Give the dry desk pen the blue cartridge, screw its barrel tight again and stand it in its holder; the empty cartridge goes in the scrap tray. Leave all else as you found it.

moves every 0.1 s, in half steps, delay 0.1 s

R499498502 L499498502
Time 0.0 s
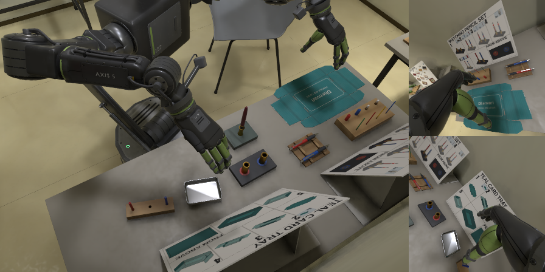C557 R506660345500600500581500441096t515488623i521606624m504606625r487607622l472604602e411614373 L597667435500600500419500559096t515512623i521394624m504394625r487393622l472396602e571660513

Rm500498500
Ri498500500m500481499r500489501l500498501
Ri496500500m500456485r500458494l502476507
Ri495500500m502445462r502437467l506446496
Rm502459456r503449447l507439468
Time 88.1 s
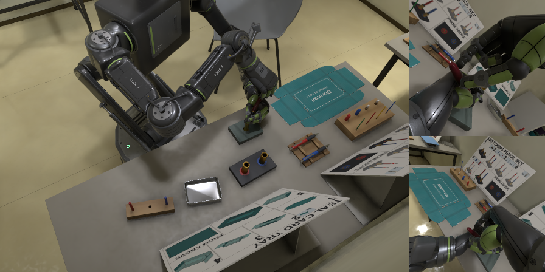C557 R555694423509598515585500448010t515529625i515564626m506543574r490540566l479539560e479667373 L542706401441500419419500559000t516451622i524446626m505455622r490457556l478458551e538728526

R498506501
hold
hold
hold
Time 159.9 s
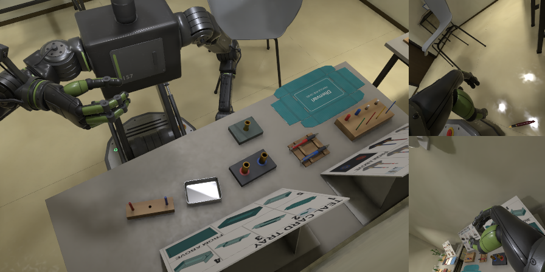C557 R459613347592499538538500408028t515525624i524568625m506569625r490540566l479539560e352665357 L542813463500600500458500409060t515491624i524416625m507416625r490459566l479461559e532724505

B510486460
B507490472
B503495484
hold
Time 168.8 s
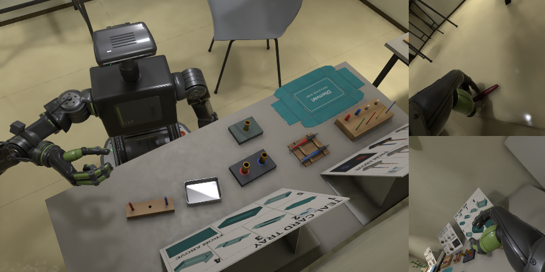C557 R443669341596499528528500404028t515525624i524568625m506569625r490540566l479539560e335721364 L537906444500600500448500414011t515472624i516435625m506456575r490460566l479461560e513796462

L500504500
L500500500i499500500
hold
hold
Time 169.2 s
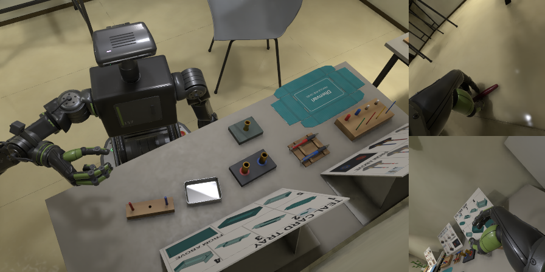C557 R443669341596499528528500404028t515525624i524568625m506569625r490540566l479539560e335721364 L537907444500600500448500414011t515472624i515434625m506456575r490460566l479461560e513796462

hold
Li500500501
hold
Lt500496500i500504500
Li501506500
Li501507500
Lt500497501i501507500
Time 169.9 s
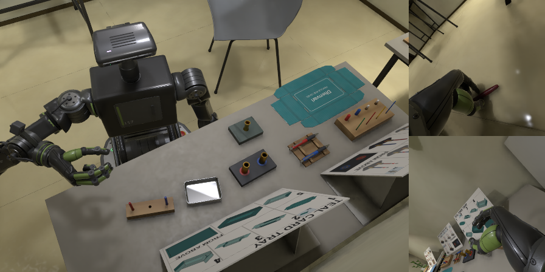C557 R443669341596499528528500404028t515525624i524568625m506569625r490540566l479539560e335721364 L538907445500600500448500414007t515469624i515437626m506456575r490460566l479461560e513796462

Lt500497500i501508499
Lt500496500i501510499
L497500497
Lt500495499i501508497m500500499r500500499l500500499
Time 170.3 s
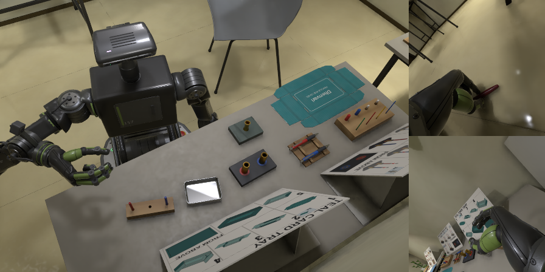C557 R443669341596499528528500404028t515525624i524568625m506569625r490540566l479539560e335721364 L538906445500600500448500414003t515467625i516441627m506456575r490460566l479461560e513796462

L499502498t501491497i502509496m500500497r500500497l500500497
Ll501500497
Lm500500497r500500497
Lt501492498m500500497r500500497l501499498
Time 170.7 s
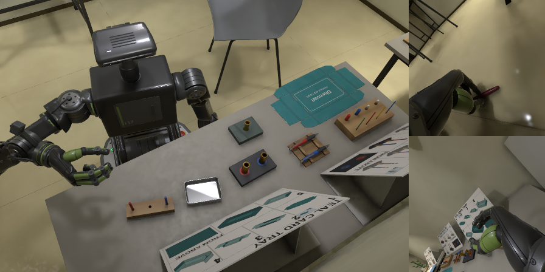C557 R443669341596499528528500404028t515525624i524568625m506569625r490540566l479539560e335721364 L537907444500600500448500414002t515467624i516443626m506456572r491460563l479461557e513796462

hold
Lm500500497r499500497l500500498
Lm500500497r499500497l500500498
hold
Lm500500497r500499498l500499498
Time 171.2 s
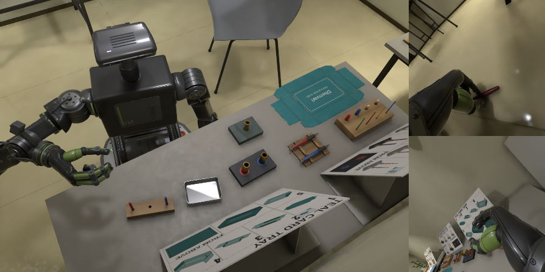C557 R443669341596499528528500404028t515525624i524568625m506569625r490540566l479539560e335721364 L537907444500600500448500414002t515467624i516443626m506456568r490460560l479460554e513796462

hold
hold
hold
L500494500t502492498i501508498m500499499r500499499
L500488500
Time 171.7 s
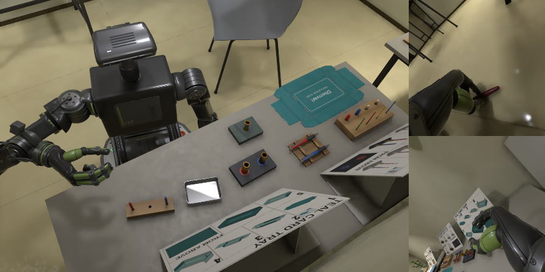C557 R443669341596499528528500404028t515525624i524568625m506569625r490540566l479539560e335721364 L537906444500600500448500414002t515467624i516443626m506456565r490459558l479459552e513796462

L500484500
L500484500
L500486500
L500488500
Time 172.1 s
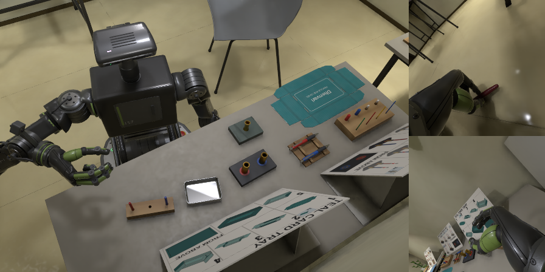C557 R443669341596499528528500404028t515525624i524568625m506569625r490540566l479539560e335721364 L537903444500600500448500414003t516467625i516443626m506455564r490458557l479459552e513795466

L500492500
hold
hold
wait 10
L500488500
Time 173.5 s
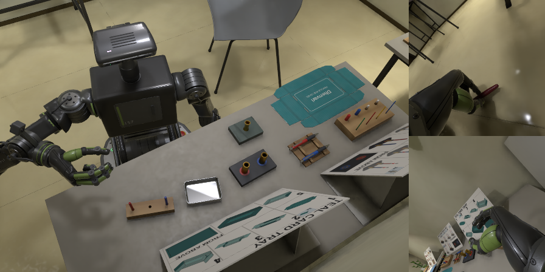C557 R443669341596499528528500404028t515525624i524568625m506569625r490540566l479539560e335721364 L537902444500600500448500414003t516467625i516443626m506455564r490458557l479459552e514795467

L500474500
L500466500
L498462501
L500454500
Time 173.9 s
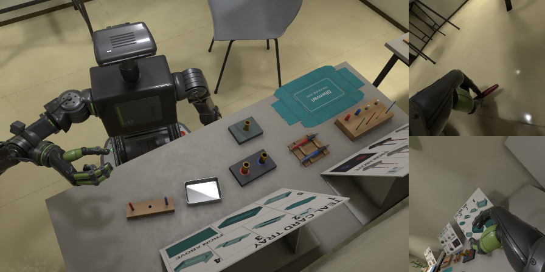C557 R443669341596499528528500404028t515525624i524568625m506569625r490540566l479539560e335721364 L537897444500600500448500414003t516467625i516443626m506455564r490458557l479459552e515793472

L502450499
L502448499
L501446498e518482528
L500448500
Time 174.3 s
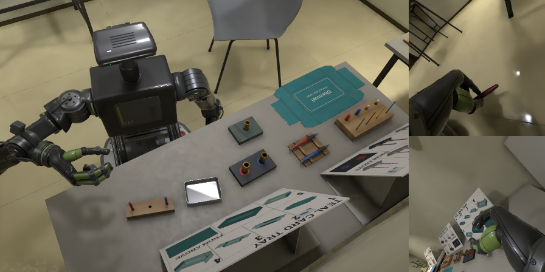C557 R443669341596499528528500404028t515525624i524568625m506569625r490540566l479539560e335721364 L537886444500600500448500414003t516467625i516443626m506455564r490458557l479459552e517790479

L499450502
L500454500
L502460499
L500466500
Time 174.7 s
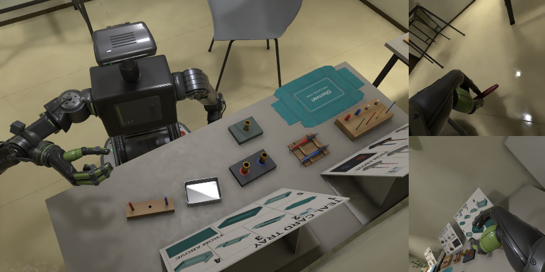C557 R443669341596499528528500404028t515525624i524568625m506569625r490540566l479539560e335721364 L537875444500600500448500414003t516467625i516443626m506455564r490458557l479459552e520787485

L500474500
L502486499
L500496500
hold
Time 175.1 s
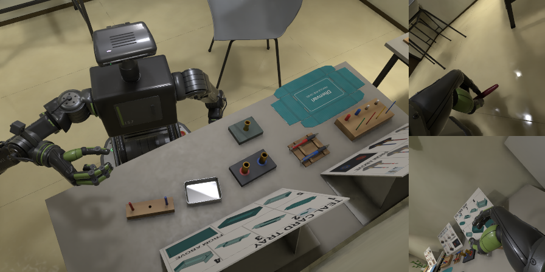C557 R443669341596499528528500404028t515525624i524568625m506569625r490540566l479539560e335721364 L537870444500600500448500414003t516467625i516443626m506455564r490458557l479459552e521785487

hold
L500498500
R501496498 L500494500
R501488498e500490500 L500488500e508488498
R501480498e500480500 L500480500e508478498
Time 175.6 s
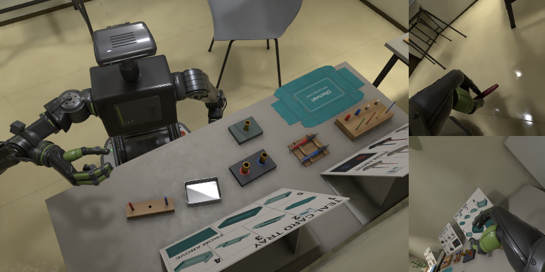C557 R443668341596499528528500404028t515525624i524568625m506569625r490540566l479539560e335721363 L537869444500600500448500414003t516467625i516443626m506455564r490458557l479459552e521785488

R502472499e498472501 L502474499e501472498
R500466500e498466501 L502466499e499466498
R499460498e500460500 L499458498e500460500
R501454498e503456497 L499452498e501458502
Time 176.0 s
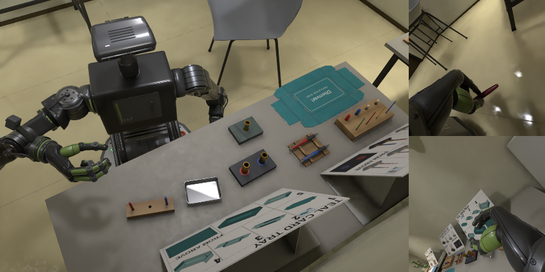C557 R443662341596499528528500404028t515525624i524568625m506569625r490540566l479539560e335714363 L537863444500600500448500414003t516467625i516443626m506455564r490458557l479459552e522779488

R501448498e505454495 L500448500e501458504
R501454498e503458497 L500454500e501458502
R501460498e500460500 L500460500e500460500
R501462498e500460500 L500462500e500462500
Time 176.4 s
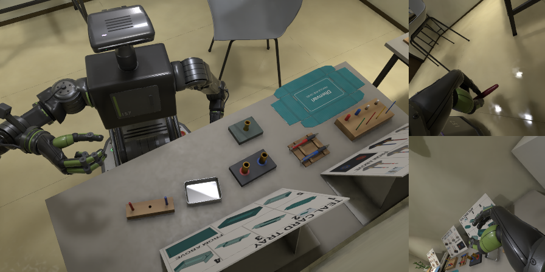C557 R443652341596499528528500404028t515525624i524568625m506569625r490540566l479539560e336705363 L537853444500600500448500414003t516467625i516443626m506455564r490458557l479459552e522769488

R501462498e498462501 L500462500e500462500
R501460498e500462500 L500460500e500460500
R501458498e500460500 L502458499e500460500
R501460498e500460500 L502458499e500460500
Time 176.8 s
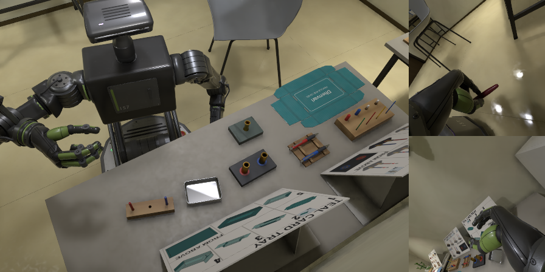C557 R444643341596499528528500404028t515525624i524568625m506569625r490540566l479539560e336696363 L537844444500600500448500414003t516467625i516443626m506455564r490458557l479459552e522761488

R500464500e498462501 L500462500e499462498
R500462500e499462502 L500462500e499462498
R501462498e500460500 L499462498e499462498
R501460498e502460499 L499458498e500460500
